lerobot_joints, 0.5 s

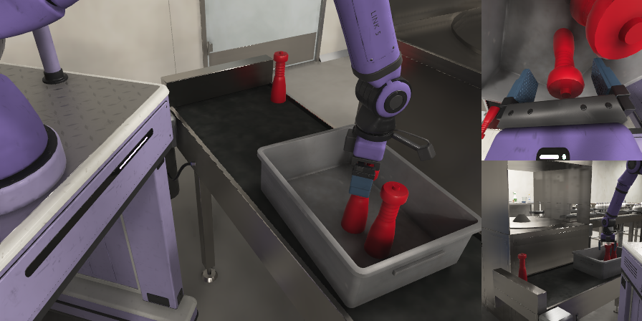R joints -34 59 -1 95 1 25 38, 766 277 145, 0 0 -100, -10 -99 0, 94. Camera 698 -404 654, -22 77 -60, 96 28 0
{"j1.pos": -33.9, "j2.pos": 59.4, "j3.pos": -1.2, "j4.pos": 95.3, "j5.pos": 1.5, "j6.pos": 25.1, "j7.pos": 37.9, "grip.pos": 100}

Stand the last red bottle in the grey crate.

{"j1.pos": -33.5, "j2.pos": 57.5, "j3.pos": -0.7, "j4.pos": 96.1, "j5.pos": 1.6, "j6.pos": 26.2, "j7.pos": 37.6, "grip.pos": 100}
